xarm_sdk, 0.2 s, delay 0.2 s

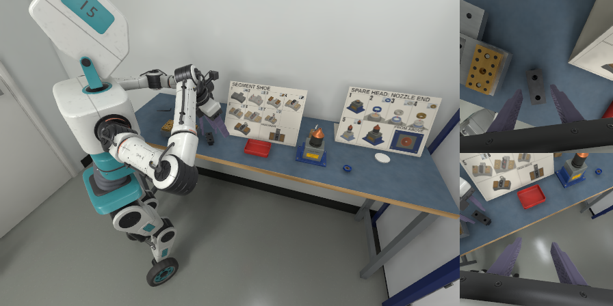R 383 -329 286, 42 0 -91, 0 -100 0, 64. L 499 -56 64, -1 0 -100, 91 -42 -1, 61. Base. Camera -8 -899 779, 45 59 -67, 79 -61 0
right.set_servo_cartesian([383.2, -329.3, 285.9, -179.9, -24.9, -0.2])
right.set_gripper_position(423)
left.set_servo_cartesian([498.6, -56.1, 64.4, -179.7, 0.1, 64.9])
left.set_gripper_position(404)
base.move(0.0, 0.0, 0.0)

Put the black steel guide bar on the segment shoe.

right.set_servo_cartesian([383.2, -329.2, 285.7, -180.0, -24.9, -0.1])
left.set_servo_cartesian([499.0, -55.4, 28.7, -179.9, -0.1, 65.2])
left.set_gripper_position(383)
